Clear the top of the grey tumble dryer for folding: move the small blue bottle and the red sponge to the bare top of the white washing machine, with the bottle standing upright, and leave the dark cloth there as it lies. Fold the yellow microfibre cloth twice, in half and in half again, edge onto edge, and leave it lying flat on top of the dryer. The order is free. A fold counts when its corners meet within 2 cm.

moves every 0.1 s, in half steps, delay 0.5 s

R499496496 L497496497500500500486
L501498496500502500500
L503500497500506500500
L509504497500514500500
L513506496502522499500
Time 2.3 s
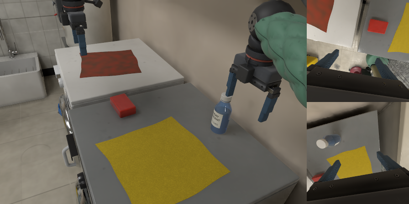C536 R558589371500600500542500409110e551550245 L434582444500600500542500409110e309513424

L517510494502530499500
L521512495500534500500
L523512494500534500500
L523514494500534500500
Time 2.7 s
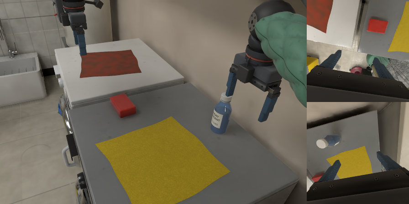C536 R558589371500600500542500409110e551550245 L435582444500600500537500407096e310515425

L521514495500534500500
L521512493500534500500
L521512493502534499500e532554527
L521514493500534500500e534546524
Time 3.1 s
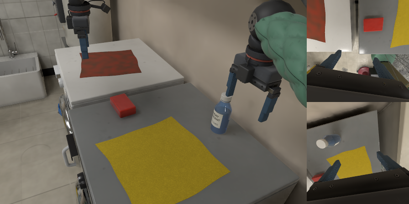C536 R558589371500600500542500409110e551550245 L440586444500600500514500401096e314523430

L520514495500536500500
L521514495499536498500
R497498499 L521512493499534498500
L521512493502534499500
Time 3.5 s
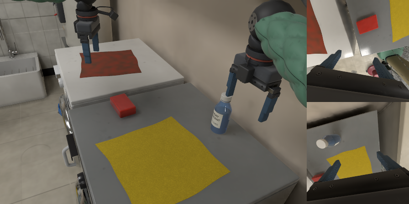C536 R558589371500600500542500409110e551550245 L445589443500600500488500401096e319533435

L521512493502534499500
L523512494500536500500
L521514495500536500500
L521512495499534498500
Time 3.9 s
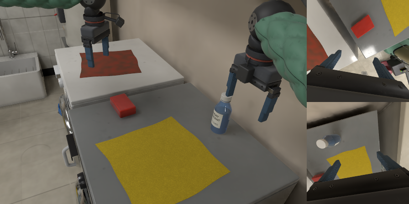C536 R558589371500600500542500409110e551550245 L451593443500600499461499408096e324536437

L521512495499534498500
L521512495500534500500
L521516495502534499500
L521524493501530497500
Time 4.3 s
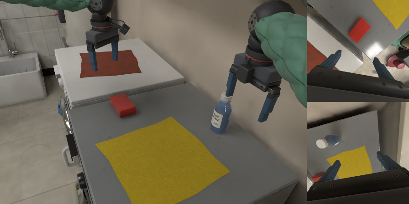C536 R558589371500600500542500409110e551550245 L456597442499600500438500421096e330528438

R499496496 L518538490499522498500
L513554487500516500500
L508552487500508500500
L503538490
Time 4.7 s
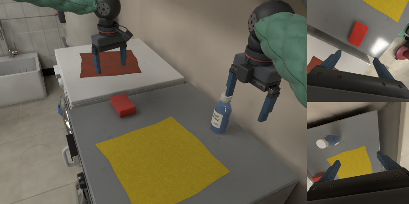C536 R558589371500600500542500409110e551550245 L462601441500600500420500440096e336523438

L500518494
hold
hold
hold
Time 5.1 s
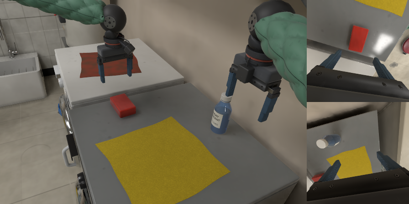C536 R558589371500600500542500409110e551550245 L465612439499600500413499451096e343522440

hold
hold
hold
L496492495
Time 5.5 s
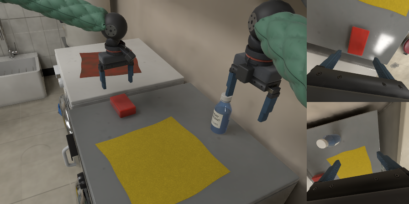C536 R558589371500600500542500409110e551550245 L465614439500600500413500451096e343522440

hold
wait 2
L502508493
L507524489500502500500
L514546485
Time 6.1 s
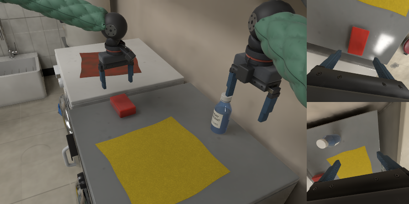C536 R558589371500600500542500409110e551550245 L465614439500600500413500450096e343522440

L514566480
L511572483
L505568490
L501548496
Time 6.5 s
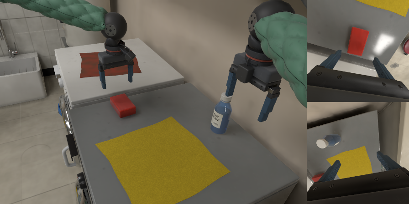C536 R558589371500600500542500409110e551550245 L466616438500600500413500451096e345521440

L497532497
L497514497
hold
hold
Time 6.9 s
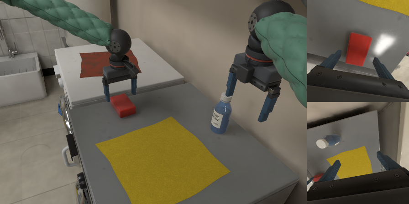C536 R558589371500600500542500409110e550550245 L469631435499600500413499451096e355521442

L499494498502502499460
L499496498500502500460
L497496499500500500460
L497496499500500500466
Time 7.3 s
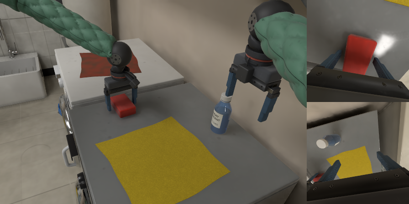C536 R558589371500600500542500409110e551550245 L469637435500600500413500451096e357522442

hold
hold
hold
hold
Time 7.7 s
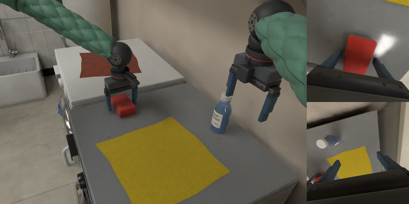C536 R558589371500600500542500409110e551550245 L469637435500600500412500452073e357522442

hold
hold
hold
hold
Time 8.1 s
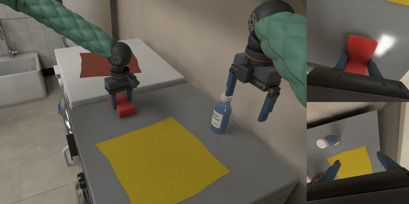C536 R558589371500600500542500409110e551550245 L469637435500600500412500452052e357522442

L499484496
L497468497
L494444502500496500500
L489426506500492500500
L479428518500486500500
L466444531500476500500
L457466542500468500500
L452486546501466502500e460538501
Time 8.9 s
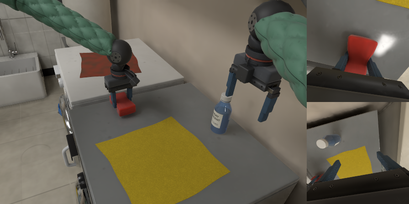C536 R558589371500600500542500409110e551550245 L469633435500600500412500452052e353521441

L450496546501464502500
L451496548501464502500
L453494543501468502500
L451494538503470501500e467546496
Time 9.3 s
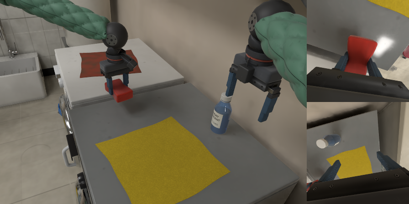C536 R558589371500600500542500409110e551550245 L464620440501600500420500440052e341525440

L456496532503472501500e475514494
L463494527501478502500e494472494
L467492526501480502500e498462494
L470496525502480499500e494486496
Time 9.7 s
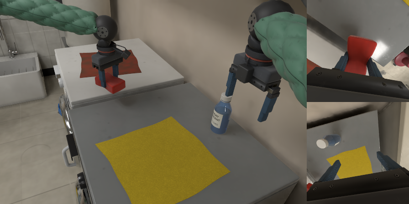C536 R558589371500600500542500409110e551550245 L454619451500600499438499421052e329540440

L464496531502476499500e492488494
L455496543500468500500e487494494
L452496546500464500500e487494494
L453498543500466500500e494492496
